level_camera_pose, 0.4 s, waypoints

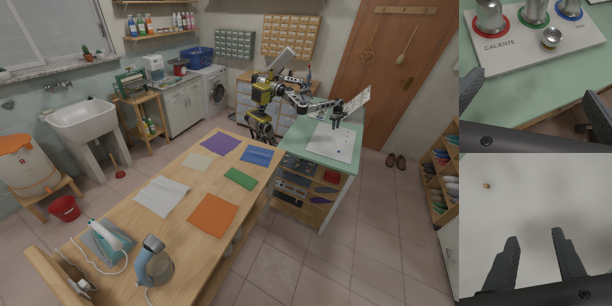R 886 824 1372, 12 96 -24, -89 -1 -46, 37. L 872 845 2015, 34 63 -70, -90 0 -43, 110. Base. Camera 1797, 0 63 78, 100 -1 0
R721706593512596476411499454037 L718711754534563430410500457110 B500500500

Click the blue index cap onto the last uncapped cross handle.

R717714554513596475410500456037
